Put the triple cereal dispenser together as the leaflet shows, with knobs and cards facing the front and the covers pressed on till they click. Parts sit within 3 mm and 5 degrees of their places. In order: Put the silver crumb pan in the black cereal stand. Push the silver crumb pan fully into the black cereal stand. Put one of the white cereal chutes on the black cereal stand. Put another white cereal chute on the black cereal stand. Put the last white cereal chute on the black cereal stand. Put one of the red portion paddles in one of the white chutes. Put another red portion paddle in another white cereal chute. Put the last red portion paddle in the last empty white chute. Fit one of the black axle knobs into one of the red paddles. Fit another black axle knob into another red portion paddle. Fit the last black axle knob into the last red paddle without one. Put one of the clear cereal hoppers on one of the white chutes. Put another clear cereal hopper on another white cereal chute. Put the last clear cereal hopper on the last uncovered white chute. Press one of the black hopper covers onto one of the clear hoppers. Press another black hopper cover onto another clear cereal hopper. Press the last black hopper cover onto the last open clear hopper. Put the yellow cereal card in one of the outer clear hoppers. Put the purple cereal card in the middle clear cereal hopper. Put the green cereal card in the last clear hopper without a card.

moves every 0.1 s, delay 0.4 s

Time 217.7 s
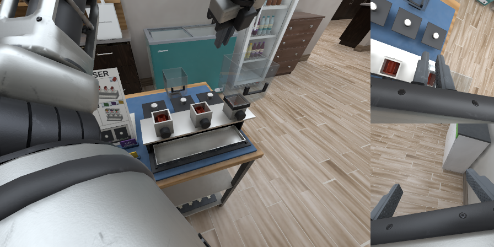C546 R632513232580553528551464422110e604516154 L527533363496585552586477545013e457493336 E545546

L478526531486475483500
L478527530485475485500
L478528530484475488500
L478529530484475490500
L479530529484476493500
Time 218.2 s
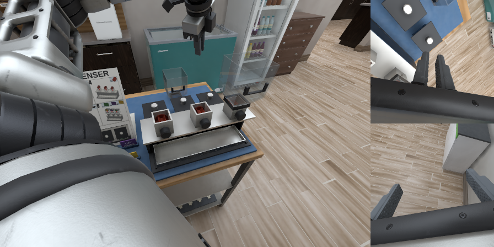C546 R632513232580553528551464422110e604516154 L514546382513592536542462582013e440507338 E545546

L480531528485478496500e517506507
L482531526489483499500e522504508
L484531524492489502500
L488529518495495503500
L492525513498498503500
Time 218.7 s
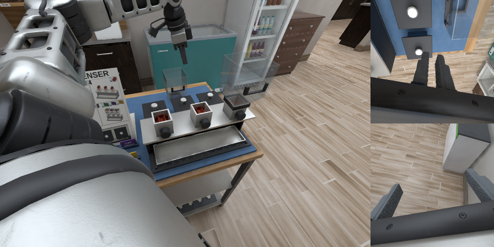C546 R632513232580553528551464422110e604516154 L502562399522597515490487599013e439515340 E545546

L495517507
L499510502
L499505501
hold
hold
